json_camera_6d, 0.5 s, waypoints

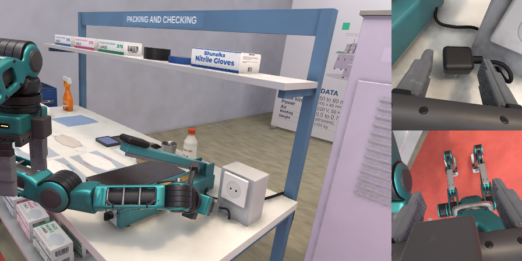R -314 82 524, -10 96 28, 3 28 -96, 94. L 27 220 860, 33 30 89, 89 21 -40, 62. Camera 482, 10 -96 -27
{"right": {"position": [-0.314, 0.082, 0.524], "rotation": [0.995, 0.088, 0.056, 0.029, 0.279, -0.960], "gripper": 0.094}, "left": {"position": [0.027, 0.220, 0.860], "rotation": [0.313, -0.929, 0.199, 0.890, 0.215, -0.401], "gripper": 0.062}}

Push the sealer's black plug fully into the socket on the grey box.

{"right": {"position": [-0.314, 0.082, 0.524], "rotation": [0.995, 0.088, 0.056, 0.029, 0.279, -0.960], "gripper": 0.094}, "left": {"position": [0.028, 0.221, 0.862], "rotation": [0.313, -0.928, 0.199, 0.890, 0.214, -0.402], "gripper": 0.028}}
